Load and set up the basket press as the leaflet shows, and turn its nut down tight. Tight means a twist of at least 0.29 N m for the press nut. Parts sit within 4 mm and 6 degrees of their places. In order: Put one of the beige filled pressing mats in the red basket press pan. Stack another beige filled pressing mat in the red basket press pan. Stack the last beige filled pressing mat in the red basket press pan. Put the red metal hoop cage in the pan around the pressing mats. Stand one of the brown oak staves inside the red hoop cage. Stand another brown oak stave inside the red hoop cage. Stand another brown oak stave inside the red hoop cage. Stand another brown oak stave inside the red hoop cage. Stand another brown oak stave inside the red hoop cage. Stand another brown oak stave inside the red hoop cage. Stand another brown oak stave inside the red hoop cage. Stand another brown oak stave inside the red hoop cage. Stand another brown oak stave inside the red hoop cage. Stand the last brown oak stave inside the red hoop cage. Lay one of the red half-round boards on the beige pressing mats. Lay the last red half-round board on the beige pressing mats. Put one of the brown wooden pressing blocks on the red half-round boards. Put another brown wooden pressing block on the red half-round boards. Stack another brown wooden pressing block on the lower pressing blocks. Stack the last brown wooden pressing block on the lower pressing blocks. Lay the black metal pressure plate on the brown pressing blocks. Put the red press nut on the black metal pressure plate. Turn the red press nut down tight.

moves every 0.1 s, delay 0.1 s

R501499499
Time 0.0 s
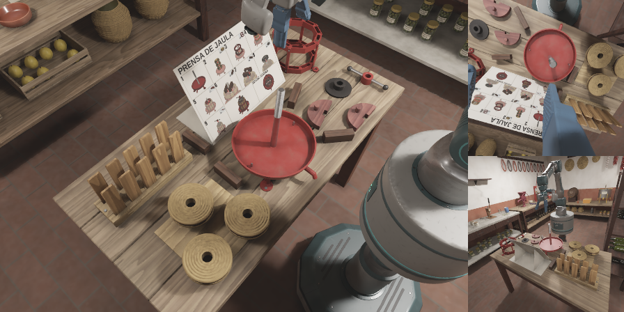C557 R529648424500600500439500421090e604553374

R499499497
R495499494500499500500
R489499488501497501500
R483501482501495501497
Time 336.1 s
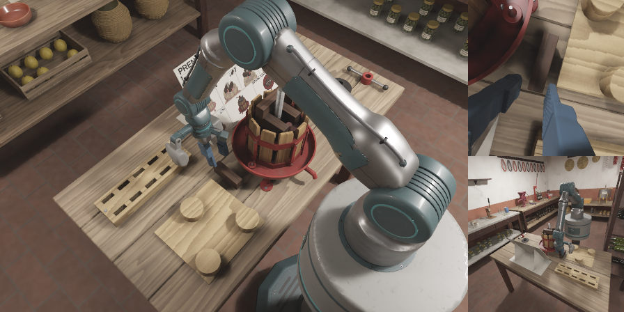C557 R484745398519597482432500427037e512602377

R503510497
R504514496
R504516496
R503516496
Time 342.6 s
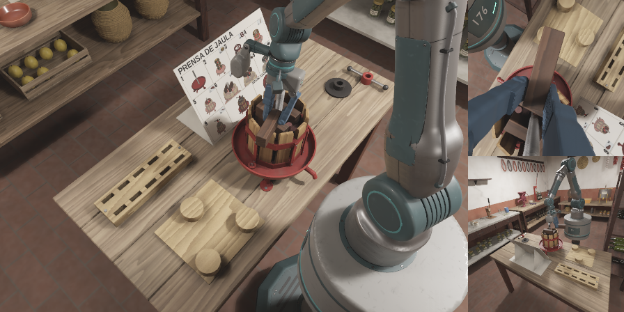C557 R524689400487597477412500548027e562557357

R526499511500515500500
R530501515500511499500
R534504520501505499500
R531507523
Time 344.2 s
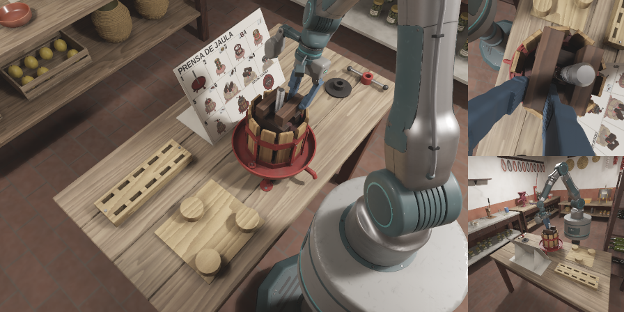C557 R542696421483597480425500566027e569563372

hold
R500498498
hold
hold
R500499498
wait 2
R499502499
R498506499
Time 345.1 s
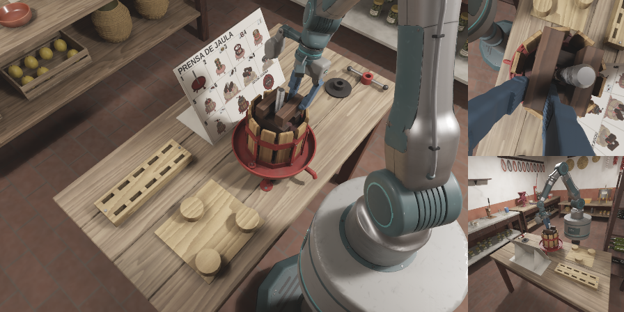C557 R542696420483597480424500566027e569563371

R498507499
R498506498
R499504498
R500503499
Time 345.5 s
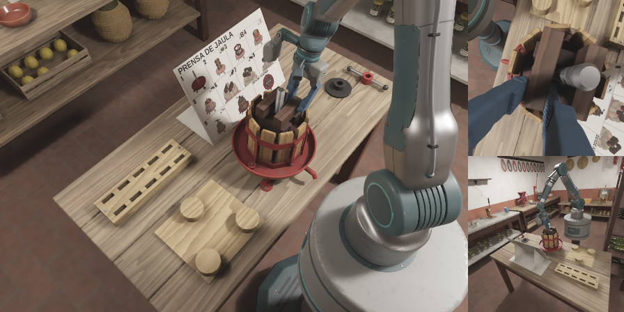C557 R541700420483597480424500565027e568564374

hold
hold
R500501499501500500515
R500501499501500500504
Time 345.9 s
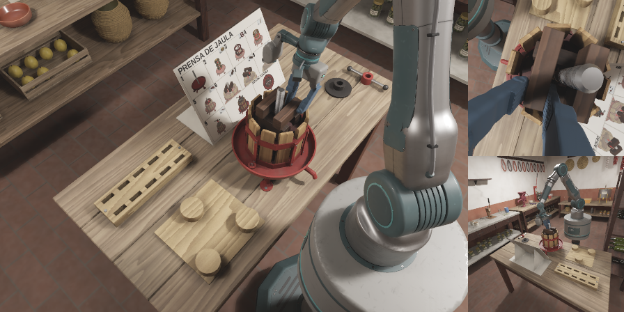C557 R541700420483596480424500565027e567565374

hold
hold
hold
hold
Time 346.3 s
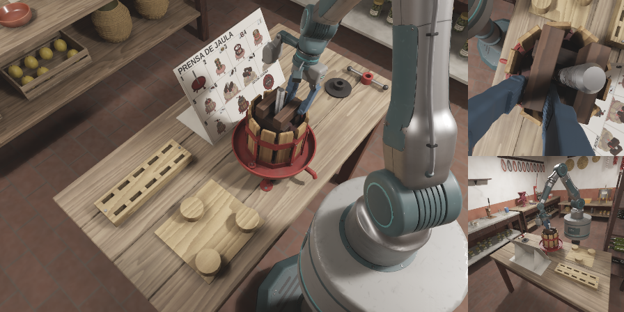C557 R541701420483597481424500565031e567565374

hold
hold
R501495500
R501490500
R502485502
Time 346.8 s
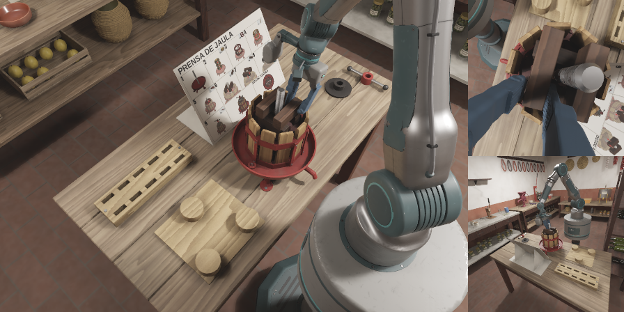C557 R541700421483597481424500565031e568564374

R504483504
R508481509
R513481514500500500525
R519485522500500499500
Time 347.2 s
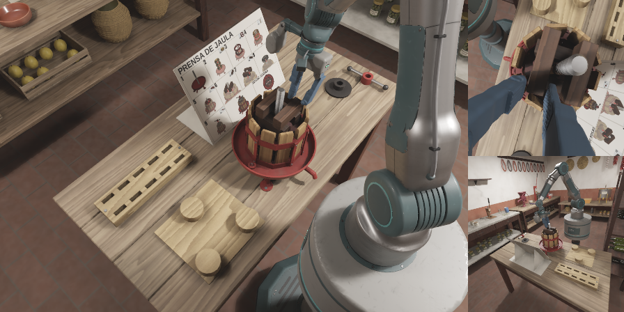C557 R543693424483597481424499566031e569562371

R524491529501500498500
R528497535502500498500
R530501539503500498500
R532504541504500497500
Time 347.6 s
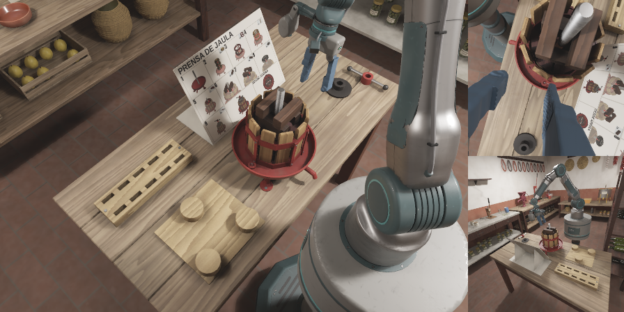C557 R554690438485597482424500566056e573565376

R532506541505500496500
R531508541505500495500
R531510541505500495500
R530512542506501495500
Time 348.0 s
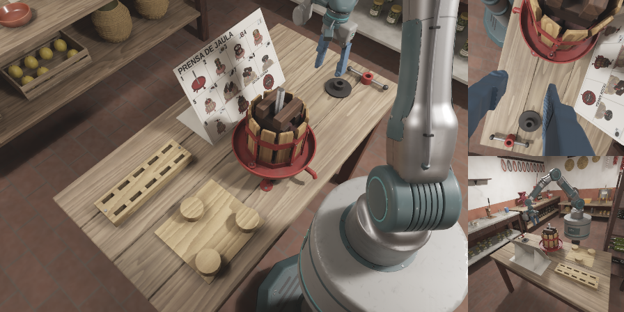C557 R567693456490599488424500565056e578572385

R529514541506501496500
R528517540506500496500
R527521540505500496500
R527524538505500496500
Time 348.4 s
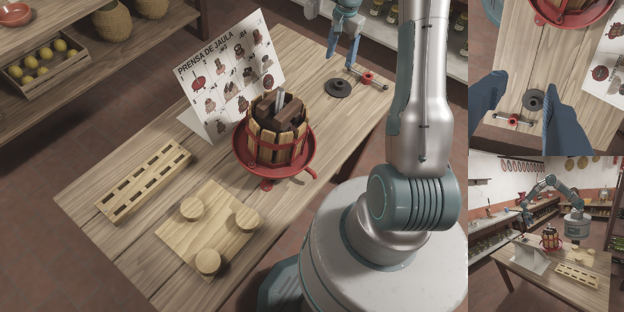C557 R579700474495600494425500566056e582582396

R526526536505500496500
R524529533
R520533531503500498500
R518538528
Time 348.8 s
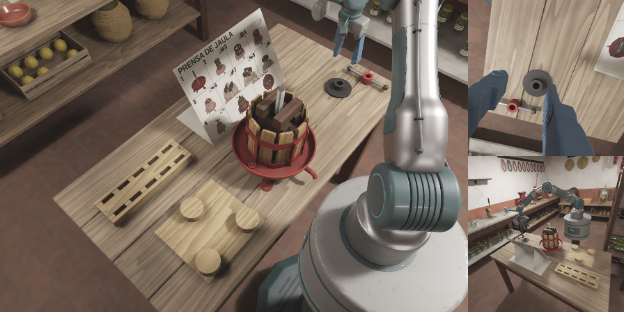C557 R590712489499600498425501566056e586597407

R516541524
R512541517
R508539511
R504534506
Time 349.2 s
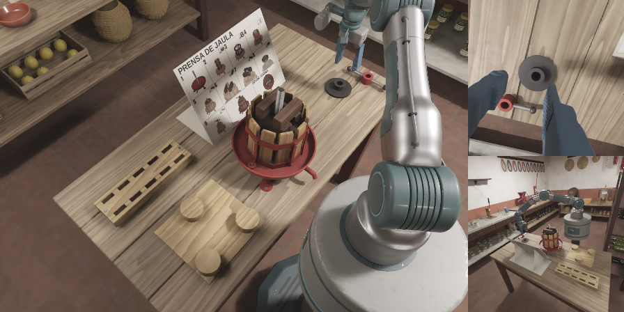C557 R596730499500600499425501566056e589616415

R501530502
R500524500
R500518499
R500513499
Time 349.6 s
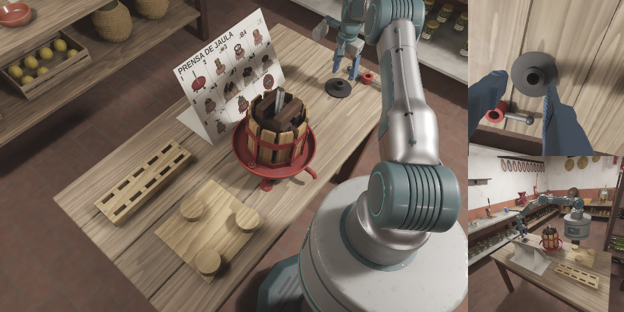C557 R597742500500600499425500566056e590628419

R500509499
R500504499
hold
hold
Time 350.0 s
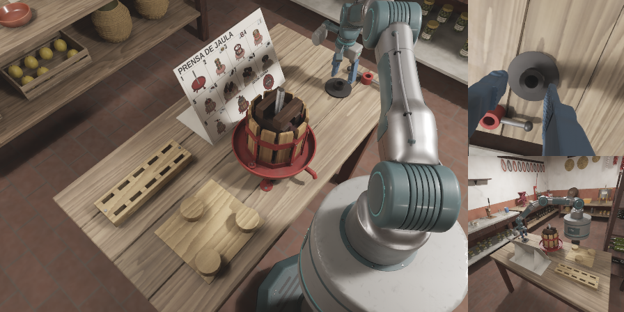C557 R597746501500600500425500566056e590631419

R500501498
R500505498
R501510498
R501513498
R501515498
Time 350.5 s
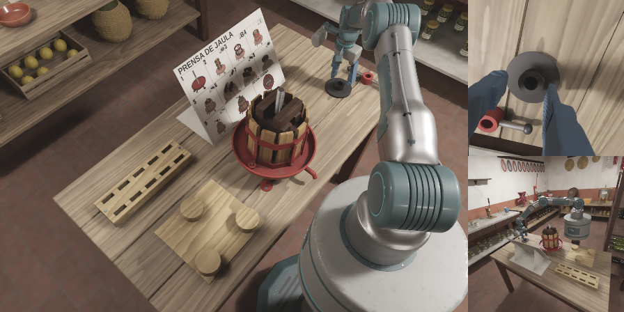C557 R597749501500600500425500566056e590633420

R501514499
R501511498
R501507498
R501505497
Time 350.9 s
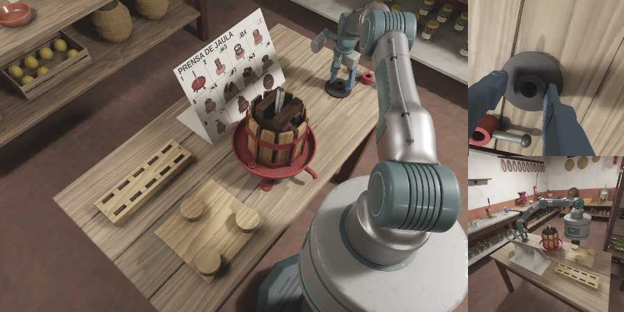C557 R597755500500600500425500566056e590638420

R501504498
hold
R500499499
hold
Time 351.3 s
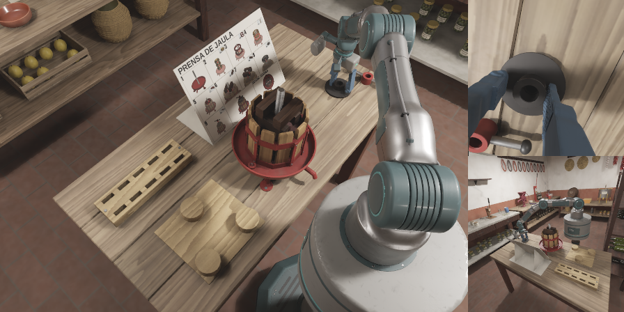C557 R598757500500600500425500566056e591640420

hold
R500499498500500500460
R500499498500500500460
R500499498500500500460
R500499498500500500490
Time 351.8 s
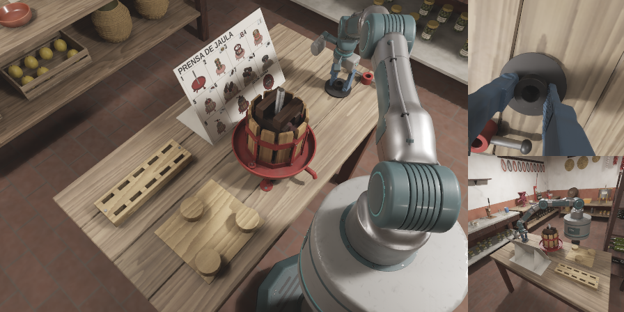C557 R598757500500600500425500566042e591640420

R500499498500500500490
R500499498500500500490
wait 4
R500496498
R500492497
R500488498
R500484499
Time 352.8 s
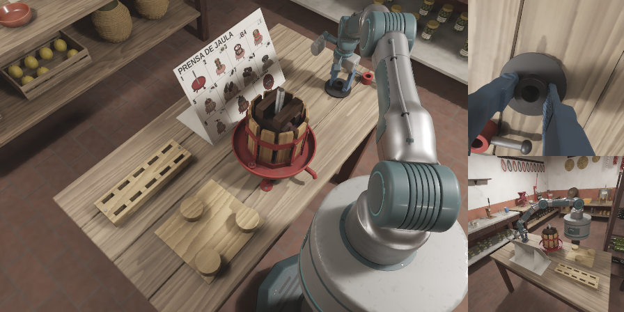C557 R598757500500600500425500566042e591639420

R500482499
R500476499
R500472498
R500471498
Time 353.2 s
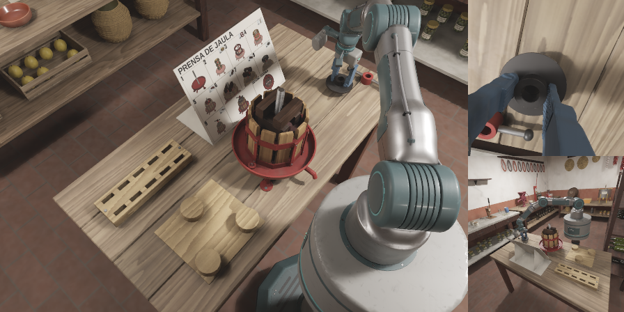C557 R598750500500600500425500566042e591634420

R500481498
R500490499
hold
hold
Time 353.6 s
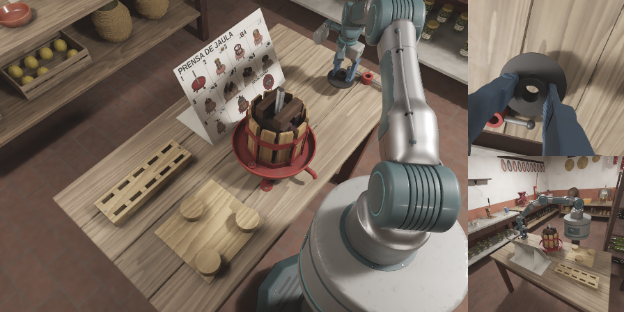C557 R597744500500600500425500566042e591628419

R499480497
R498464495
R496453493
R494454490
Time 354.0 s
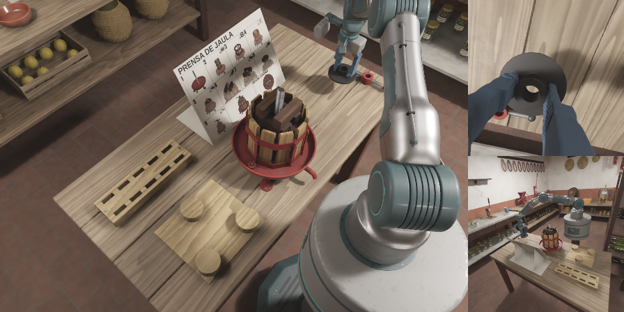C557 R597735499500600500425499566042e590622417

R491453489
R489452487
R487453484
R485454481
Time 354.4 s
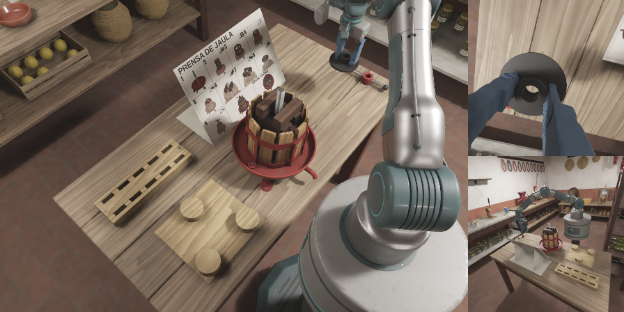C557 R593717494500600501425499566042e588607412

R484456479
R484458478
R481460476
R478461475
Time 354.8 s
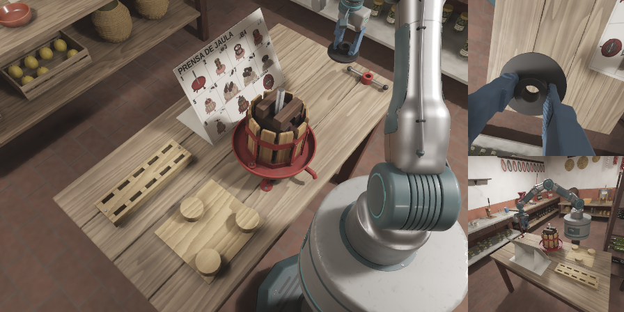C557 R586700486500600501425499566042e584591403

R477462474
R477464474
R476466473
R475468471
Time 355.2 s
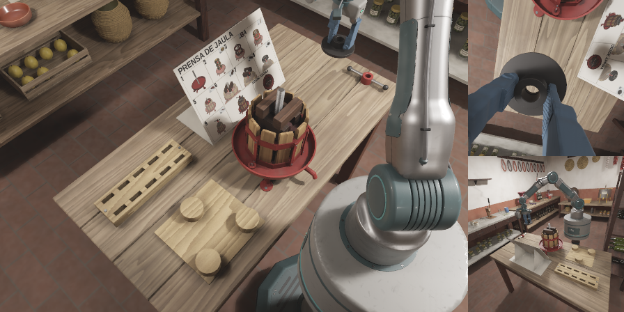C557 R576686475500600501425499566042e580577392

R473471469
R472473469
R472476468
R471479467
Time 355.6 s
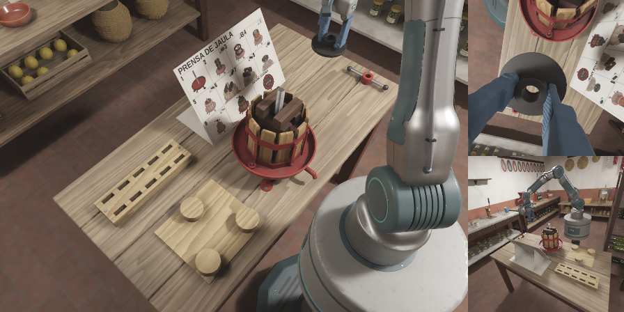C557 R565675463500600501425500566042e575567379

R470482466
R469485466
R470488465
R471490464
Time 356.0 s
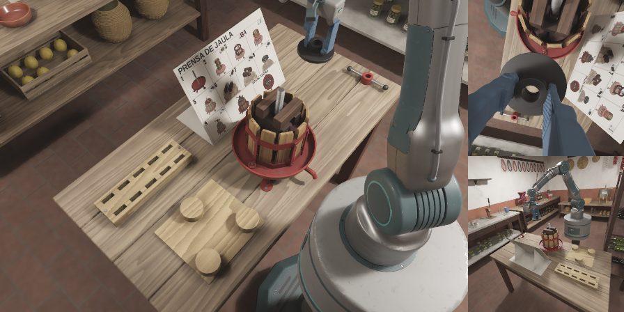C557 R552669449500600501425500566042e571560367

R471493463
R471496465
R473499468
R477501472
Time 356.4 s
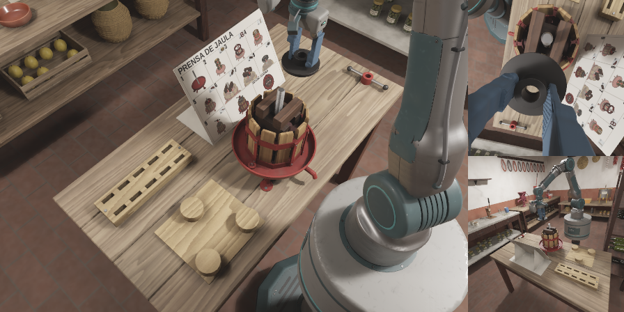C557 R540668434500600501425499566042e569556357

R480504476
R483505479
R487506483
R491506488
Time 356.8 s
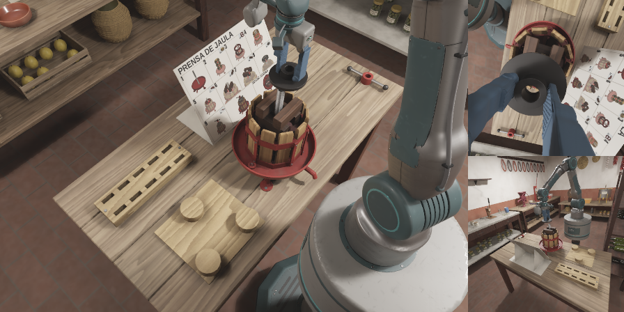C557 R532671425500600500425500566042e566554352

R494505491
R496504493
R497503495
R498503495
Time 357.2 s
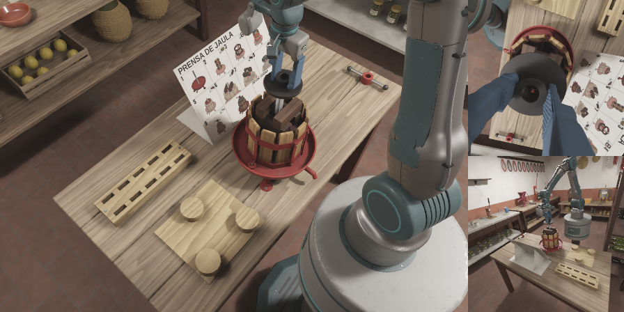C557 R529674422500600500425500566042e565554352

hold
hold
R500496499
hold
hold
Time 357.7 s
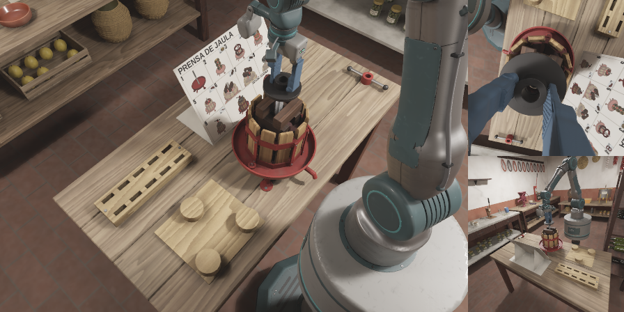C557 R529676421500600500425500566042e564555353

R500499498
R500502498
R500505499
R500505499
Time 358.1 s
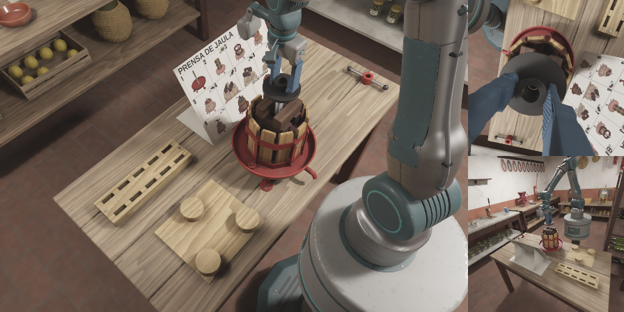C557 R529677421500600500425500566042e564555353

R501506498
R501508498
R501510498
R500511498
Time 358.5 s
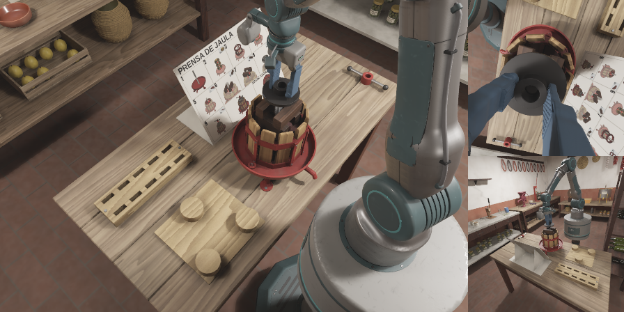C557 R529682421500600500425500566042e563556356

R500512499
R500512498
R500509498
R500507498
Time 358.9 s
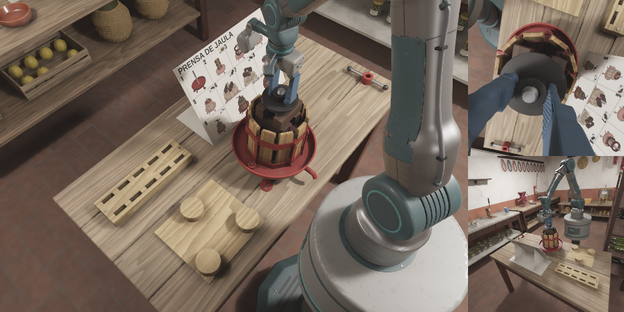C557 R529688421500600500425500566042e561558359

R500504499
R500502498
R501500498
R501499498
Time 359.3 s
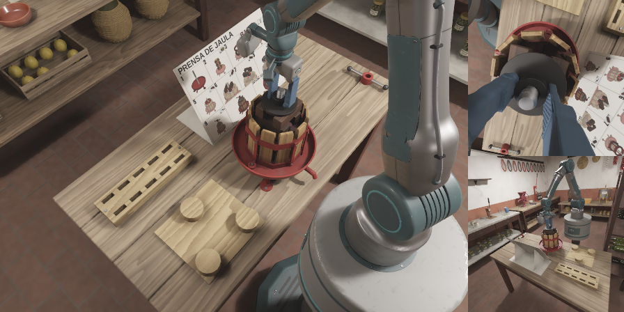C557 R528691421500600500425500566042e560559361

hold
hold
R500501499500500500514
R500501499500500500512
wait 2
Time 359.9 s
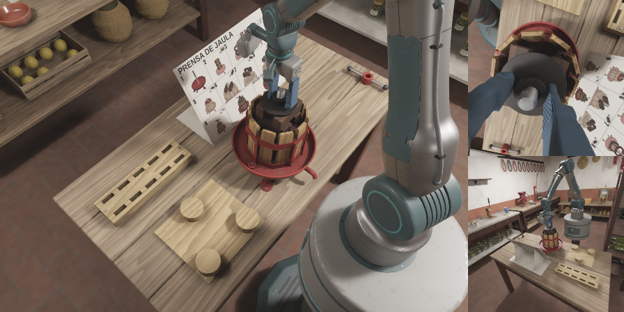C557 R528691421500600500425500566054e560559362

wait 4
R500497500
R500493501
R503489503
R506486506
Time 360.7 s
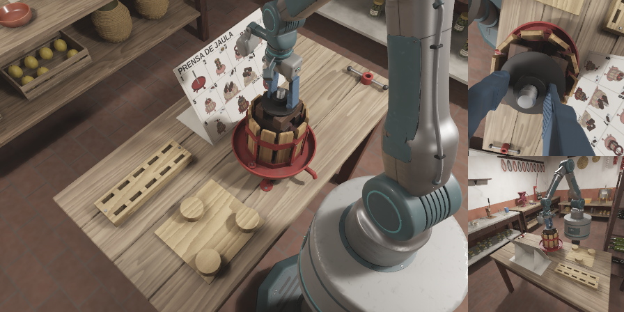C557 R528690422500600500425500566054e560559361

R511485511
R517486515
R524490521500499500500
R530493526500498500500
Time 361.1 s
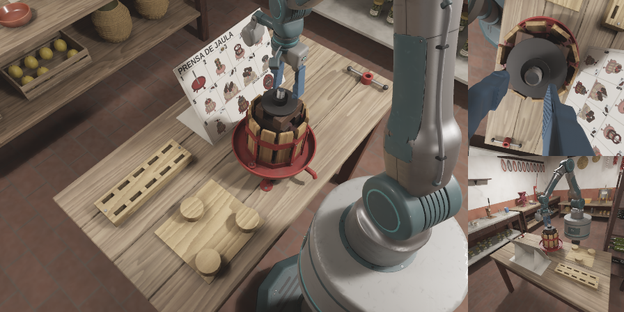C557 R533685427500600500425500566054e563558361

R535497530500494500500
R538499531501489499500
R541501531501485499500
R542502530501483499500
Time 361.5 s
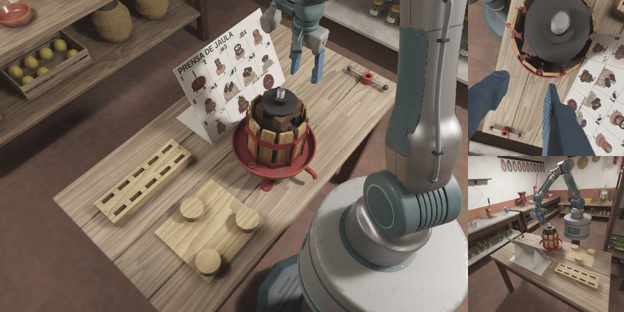C557 R547684440499600500419500559054e568560367

R541504530500482500500
R538505529501481500500
R536506527501481499500
R534507525501481499500
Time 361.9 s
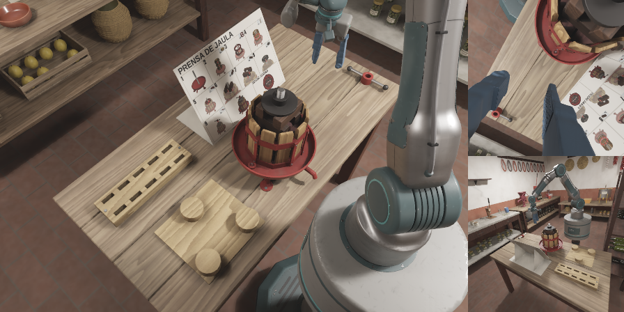C557 R564686453499600499406499535054e574565376

R532509524501481499500
R531510523501481500500
R531510522500481500500
R531510521500482499500
